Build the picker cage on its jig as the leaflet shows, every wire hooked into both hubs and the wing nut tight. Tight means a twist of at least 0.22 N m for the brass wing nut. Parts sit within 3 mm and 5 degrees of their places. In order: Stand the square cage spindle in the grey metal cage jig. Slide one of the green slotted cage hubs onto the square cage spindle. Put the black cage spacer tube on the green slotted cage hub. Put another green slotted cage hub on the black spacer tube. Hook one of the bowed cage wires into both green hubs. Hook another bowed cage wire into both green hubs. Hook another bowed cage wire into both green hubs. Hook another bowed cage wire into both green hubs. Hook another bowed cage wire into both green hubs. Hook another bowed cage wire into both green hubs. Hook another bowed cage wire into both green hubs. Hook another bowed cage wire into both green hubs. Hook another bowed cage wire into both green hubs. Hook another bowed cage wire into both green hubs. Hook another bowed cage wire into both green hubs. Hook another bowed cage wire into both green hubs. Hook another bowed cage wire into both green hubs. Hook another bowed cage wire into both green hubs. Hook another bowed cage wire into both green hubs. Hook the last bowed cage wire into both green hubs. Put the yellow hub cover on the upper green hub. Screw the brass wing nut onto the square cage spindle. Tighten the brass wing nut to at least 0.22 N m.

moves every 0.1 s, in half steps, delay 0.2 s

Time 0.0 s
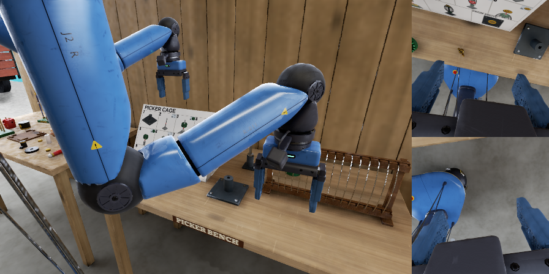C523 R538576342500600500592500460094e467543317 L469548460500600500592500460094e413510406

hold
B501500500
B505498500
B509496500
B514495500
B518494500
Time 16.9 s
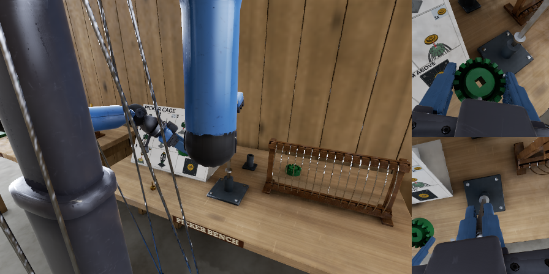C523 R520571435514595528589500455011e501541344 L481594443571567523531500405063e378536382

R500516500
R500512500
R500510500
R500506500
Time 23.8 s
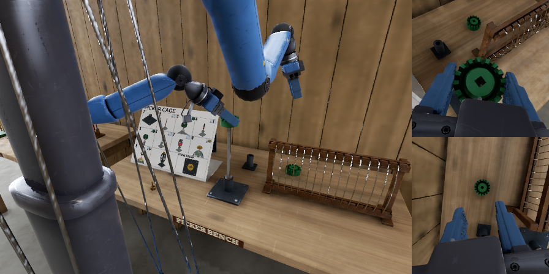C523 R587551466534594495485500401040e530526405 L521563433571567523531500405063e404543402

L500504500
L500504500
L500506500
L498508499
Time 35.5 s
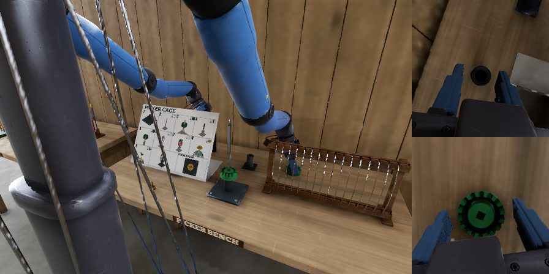C523 R595633465531595492477500403084e535546408 L508604522550585483469499405044e440532465

hold
L501502498
hold
hold
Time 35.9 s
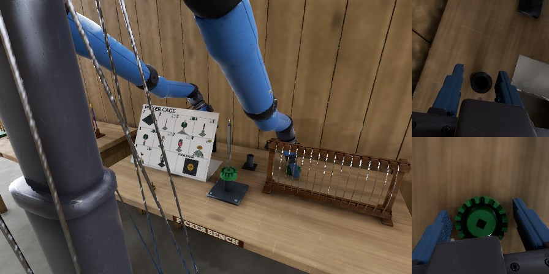C523 R596636465531595493477500403084e538543411 L509607522551585483469500405044e442529467

R500500500500500500460 L500498500500500500460
R500500500500500500460 L500500500500500500460
R500500500500500500460 L500500500500500500460
hold
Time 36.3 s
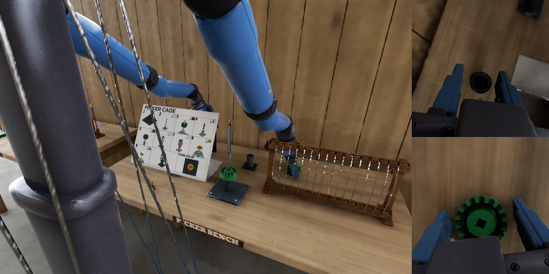C523 R596636465531595493477500403084e538543411 L509607521551585483469500405044e442529467

hold
R500498500500500500460 L498498499500500500465
R500498500500500500490
R500498500500500500490 L500500500
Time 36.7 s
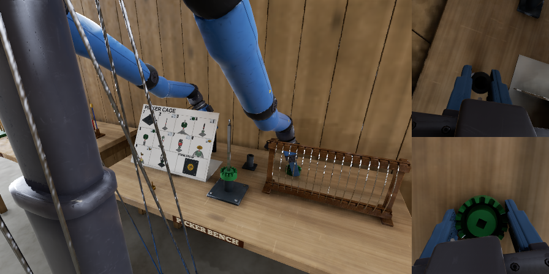C523 R596636465531595492477500403064e538543411 L509607521551585483469500405024e442529467

R500500500500500500490
hold
hold
hold
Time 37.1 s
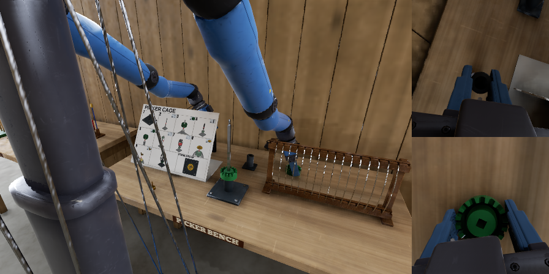C523 R596636465531595492477500403064e538542411 L509607521550585483469500405023e442529467

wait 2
R499494497 L500496500
R499484497e499488497 L500484500e499488497
R500470500e503464503 L498468499e500470500
R500456500e500460500 L498456499e499464497
R499446497e493470491 L499448497e497472492
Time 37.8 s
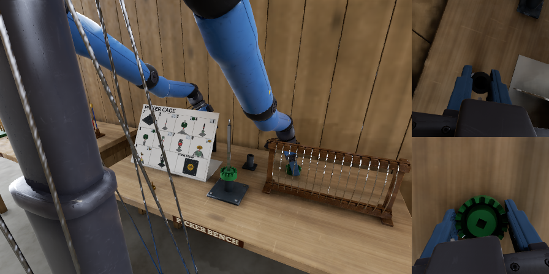C523 R596634465531595492477500403064e538542411 L509605522550585483469500405023e442528467

R499448497e495468491 L499448497e497470492
R498458499e500460500 L500456500e500460500
R500462500e501458503 L500462500e501458503
R500460500e500460500 L500462500e500462500
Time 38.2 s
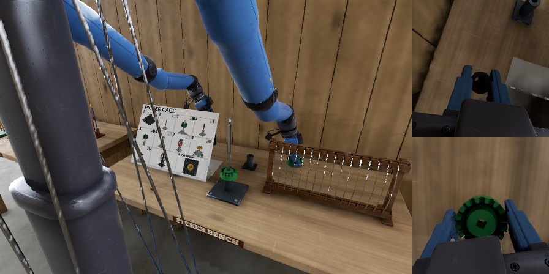C523 R596624465531595493477500403064e537534409 L509595522550585483469500405023e441521465

R500460500e500460500 L500460500e500460500
R499460497e500460500 L500460500e500460500
R499462497e501458503 L500460500e502460501
R498472499e505450509 L499470497e504452506
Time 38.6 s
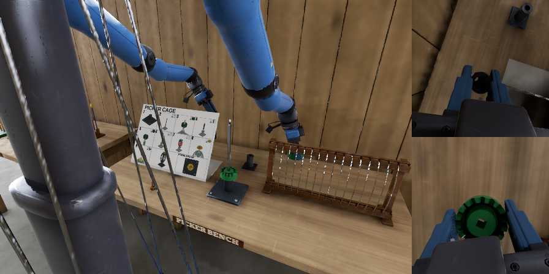C523 R596615465531595492477500403064e537525410 L509586522550585483469499405023e441511466

R500484500e506462511 L499486497e504464506
Re503488503 L500496500e501488503
hold
hold
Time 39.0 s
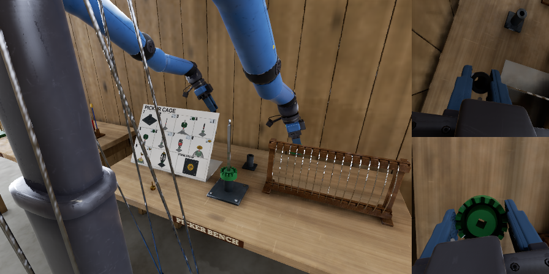C523 R596609465531595492477500403064e538516411 L509580521551585483469500405023e442502467

hold
R500490500 L501488498500498500500
R500480500500498500500 L504476495502496501500
R497472501500496500500 L507460492500492500500
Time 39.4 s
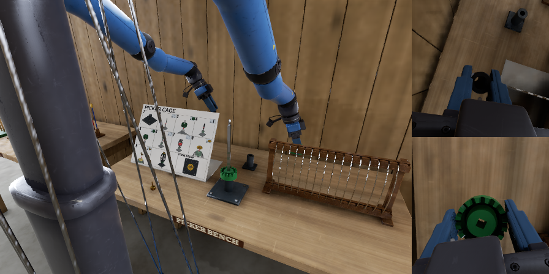C523 R596609465531595492477500403064e538516411 L509580522550585483469500405023e442502467

R496468500500494500500 L510444491500490500500
R497460501500492500500 L513426488500486500500
R498454499500492500500 L516416483498482499500
R498452499500492500500 L517414474498480499500
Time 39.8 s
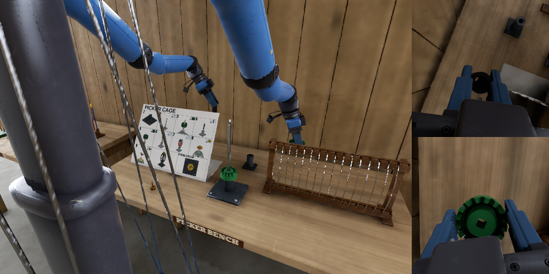C523 R596604466532595494480500402064e536520407 L511572521551585486474500403023e440510461

R499450502500490500500 L519414469500480500500
R499450502500490500500 L522418457500478500500
R501448503498492499500 L522424444500478500500
R499448502498492499500 L523436432498478499500
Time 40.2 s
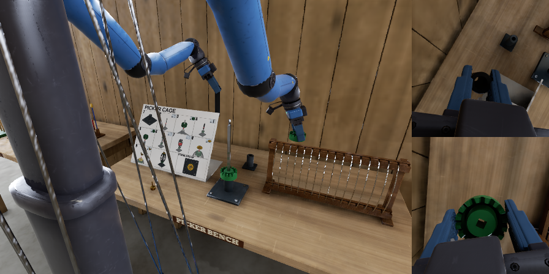C523 R595593466532595496487500401064e533524403 L514553515552585494489500401023e439516453

R499448504500490500500 L526444424498478499500
R497450503500490500500 L526450420500478500500
R499450504500492500500 L525454417500480500500
R499450504500492500500 L525460415500480500500
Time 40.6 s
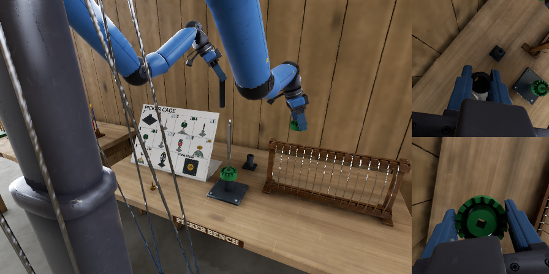C523 R595582467532595498495500400064e532525401 L519538501553585503507500400023e441522444

R499448504500490500500 L523462416500480500500
R499450504500490500500 L517466414498484499500
R499450504500490500500 L510470409498488499500
R499450504500492500500 L502478408500492500500
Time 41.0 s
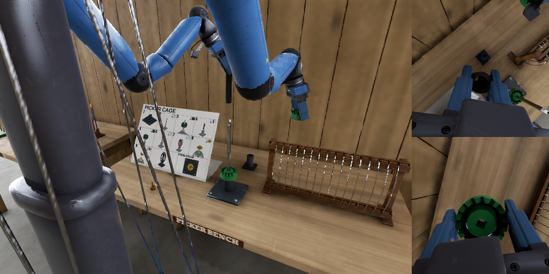C523 R595570468532595501502500400064e532525401 L525529482551585513523500403023e444525434

R497450503500492500500 L496484408500496500500
R496450505500490500500 L491492410500500500500
R496452505500490500500 L486498410500504500500
R496454505500492500500 L483504413500506500500
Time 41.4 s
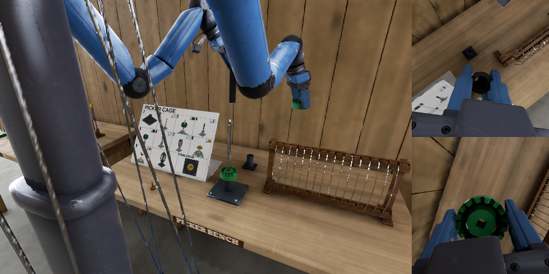C523 R595559469532595503509500400064e532524403 L526523462551585516530500405023e445528424

R496454505500492500500 L483508420500506500500
R499458504500492500500 L486512434497506501500
R499466502500494500500 L491514447
R500474500500496500500 L495514464500502500500
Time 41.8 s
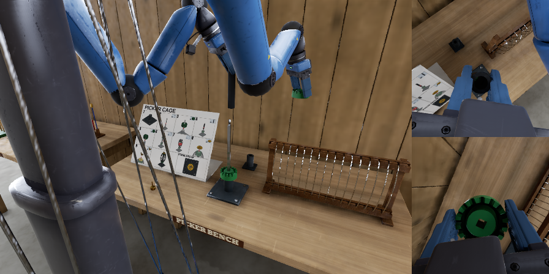C523 R594549470532594506516500401064e533523404 L522524443551584515527500404023e440532415

R500480500498496499500 L496510477
R500488500 L498506488
hold
hold
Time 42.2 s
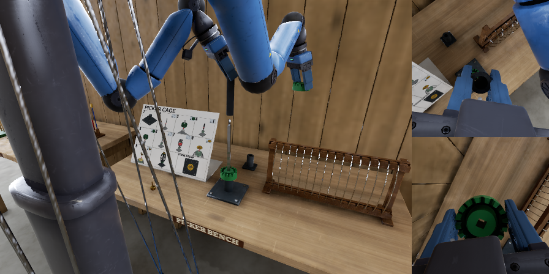C523 R594543470532594506520500402064e535521406 L521527434551585514525500403023e436534411

hold
R500500500 L498504499
L499508497
L499512497
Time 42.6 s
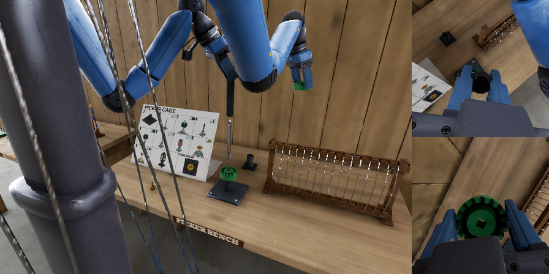C523 R594542470532594506520499402064e535521406 L521527434551585513525500403023e436534411

L498514499
L498514499
L498514499
L499514497
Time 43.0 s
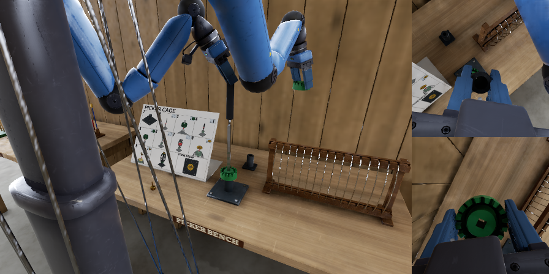C523 R594542470532594506520500402064e535521406 L521530433551585513525500403023e434535410

L501516498
L501516498
L498516499
L498516499
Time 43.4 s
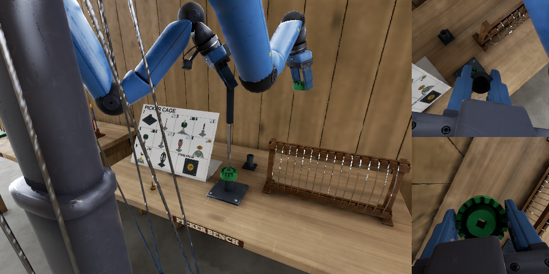C523 R594543470532594506520500402064e535521406 L521534433551585513525500403023e432536410

L497514501
L499514502
L500512500
L500506500
